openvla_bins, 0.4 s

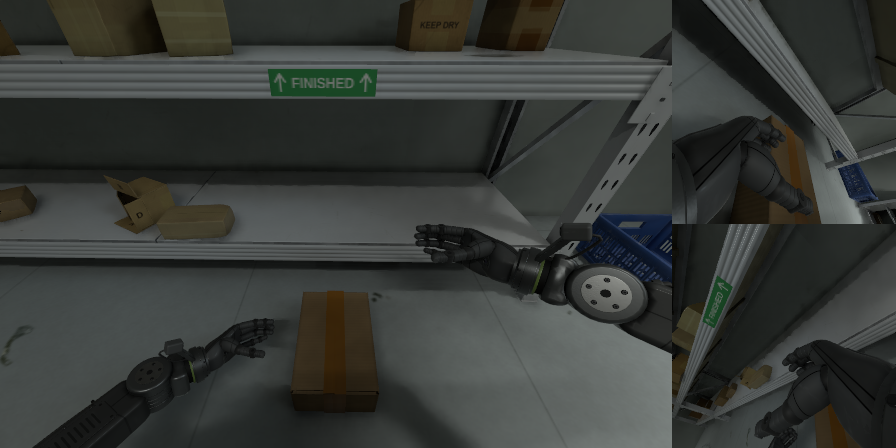R 146 30 411, -100 -1 3, 3 -40 92, 75, tips 13 -4 105, 18 83 105, 3 83 106, -10 83 102, -23 82 89. L -151 242 562, 100 -1 2, 2 32 -95, 75, tips 13 5 105, 18 -83 105, 3 -83 105, -11 -83 102, -23 -82 89. Base. Head 0 37. Camera 716, 0 -80 -60

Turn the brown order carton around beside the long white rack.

129 175 162 123 128 128 236 128 128 128 128 128 128 128 128 128 128 128 128 128 128 128 130 131 134 128 128 128 238 128 128 128 128 128 128 128 128 128 128 128 128 128 128 128 128 128 128 128 128
